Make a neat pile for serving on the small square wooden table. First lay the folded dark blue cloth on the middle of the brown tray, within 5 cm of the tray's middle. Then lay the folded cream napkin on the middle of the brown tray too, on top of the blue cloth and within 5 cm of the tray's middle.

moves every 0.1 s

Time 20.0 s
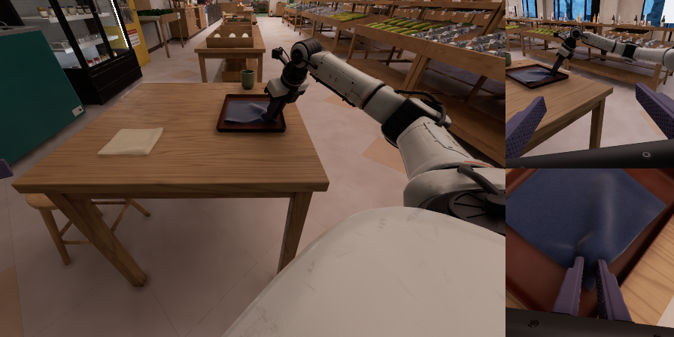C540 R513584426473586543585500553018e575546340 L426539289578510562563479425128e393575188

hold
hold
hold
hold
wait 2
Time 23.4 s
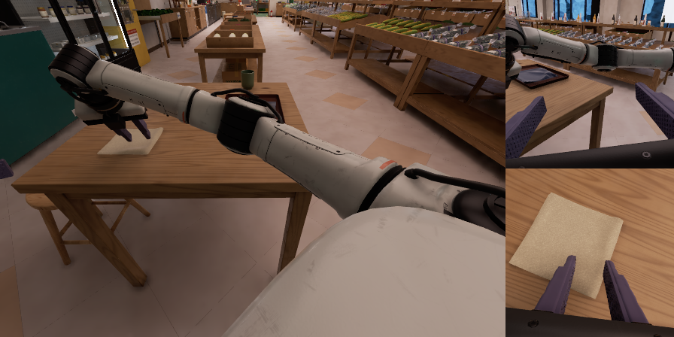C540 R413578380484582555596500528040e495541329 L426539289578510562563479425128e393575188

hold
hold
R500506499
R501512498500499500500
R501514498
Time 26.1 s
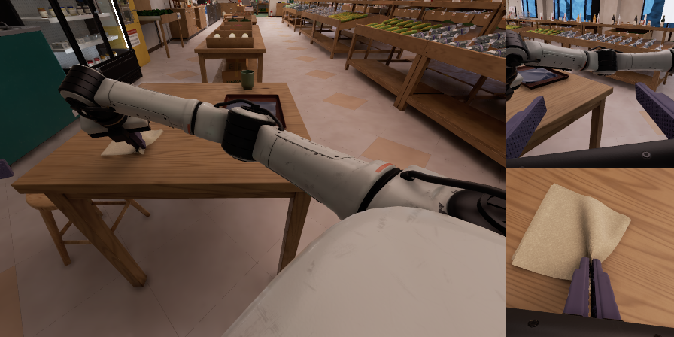C540 R412585379483582555595500530004e496545330 L426539289578510562563479425128e393575188

R512480505500497500500
R518476514500493500500
R522480524499489500500
R524484531499487500500
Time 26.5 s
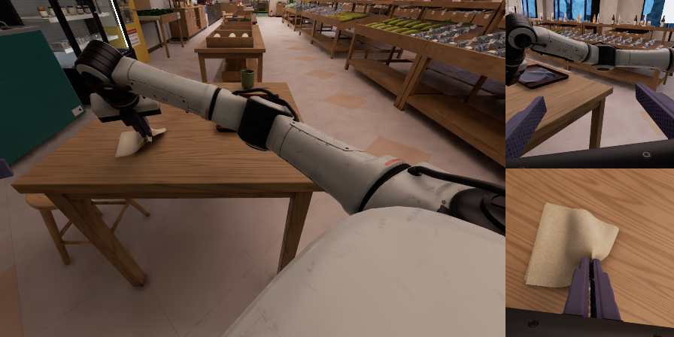C540 R419576384478582553592500539004e505543336 L426539289578510562563479425128e393575188

R525488534500486500500
R525491535500486500500
R526495535500487500500
R526497536500488500500
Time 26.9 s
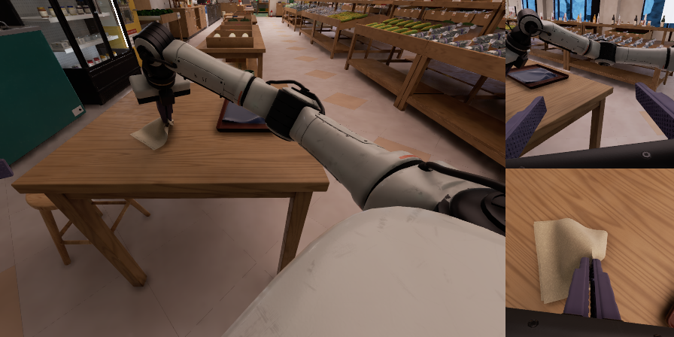C540 R428572398469582548583500555004e518542342 L426539289578510562563479425128e393575188

R526499536500489500500
R526500536500489501500
R526500537500491501500
R526500538501493500500
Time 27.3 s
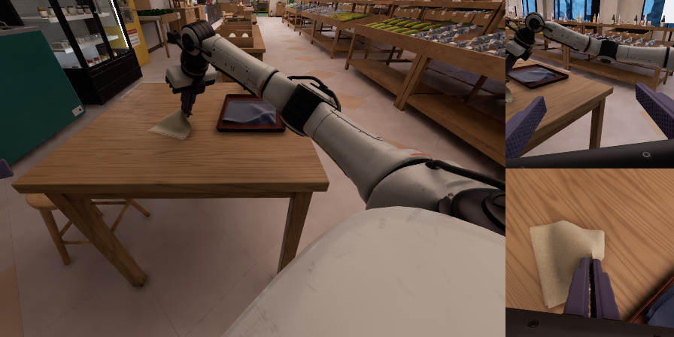C540 R441572416460582541572501569004e524540344 L426539289578510562563479425128e393575188

R525499536501494501500
R527499536502494502500
R527500537505496505500
R527499537509498508500
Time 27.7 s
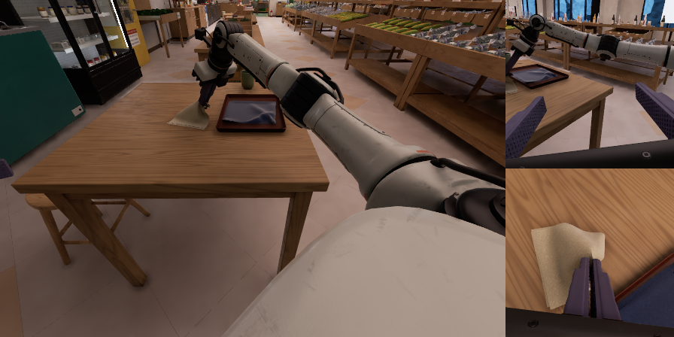C540 R452572432453579540566501575004e524537344 L426539289578510562563479425128e393575188

R530500537510499509500
R531499535510499510500
R530499531509500510500
R528499528509502509500
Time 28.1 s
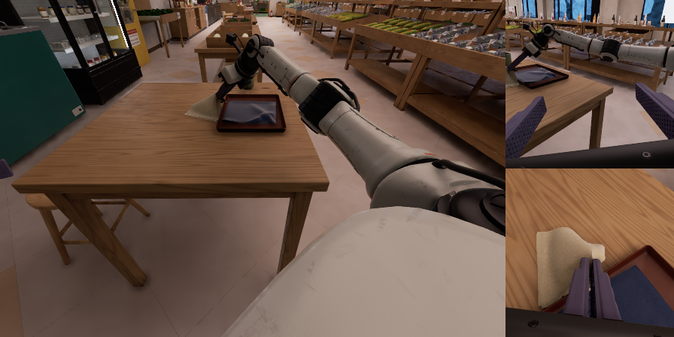C540 R465572447442565549565501576004e534541346 L426539289578510562563479425128e393575188

R521499521507502507500
R515499513504501505500
R507499507502501503500
hold
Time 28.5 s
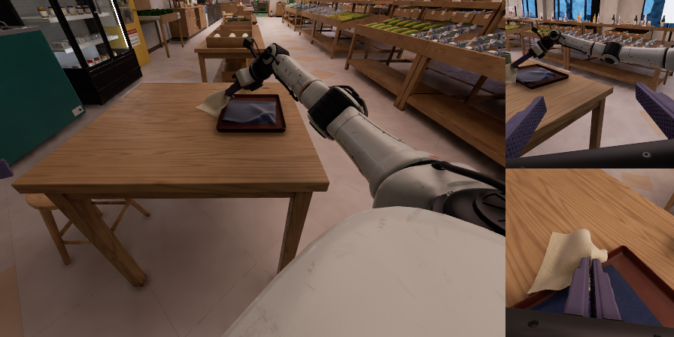C540 R472571453438557554566501575004e539544346 L426539289578510562563479425128e393575188

R499500500
hold
hold
R506500499499502498500
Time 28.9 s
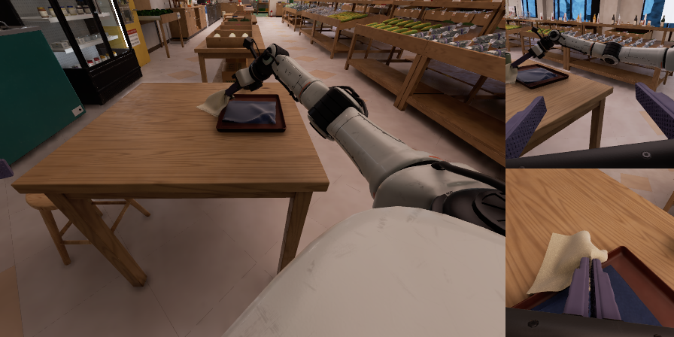C540 R472571453438557555567501575004e539544346 L426539289578510562563479425128e393575188

R512499497497504497500
R520499495495506496500
R526499494494509494500
R531501493493511493500
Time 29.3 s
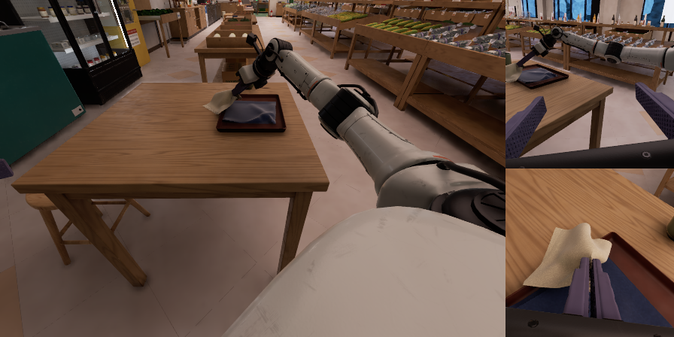C540 R480571452448564556573500568004e545544347 L426539289578510562563479425128e393575188

R532503491491511493500
R532506489490512493500
R531507488490512493500
R529510486490512494500
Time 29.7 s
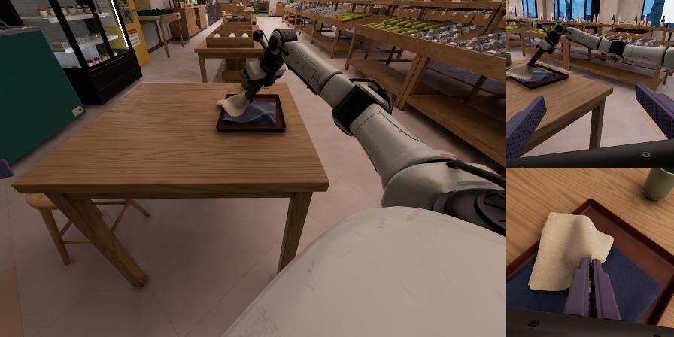C540 R494573447465576555585500553004e551542347 L426539289578510562563479425128e393575188

R525512484490512495500
R521514483490511495500
R517513482490510495500
R513513482493507496500
